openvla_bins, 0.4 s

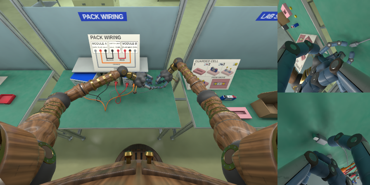R 196 -76 1051, -50 64 58, -78 -3 -63, 0, tips 0 34 114, 25 0 179, -1 -8 139, -25 0 179. L 111 -62 875, 81 30 51, -55 70 45, 0, tips 0 -35 114, 25 0 179, -1 8 139, -25 0 179. Base. Head 0 56. Camera 878, 0 -55 -83

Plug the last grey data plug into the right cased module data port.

127 139 143 127 131 132 0 128 128 128 128 128 128 128 128 128 128 128 128 128 128 128 128 128 128 0 128 128 128 128 128 128 128 128 128 128 128 128 128 128 128 128 128
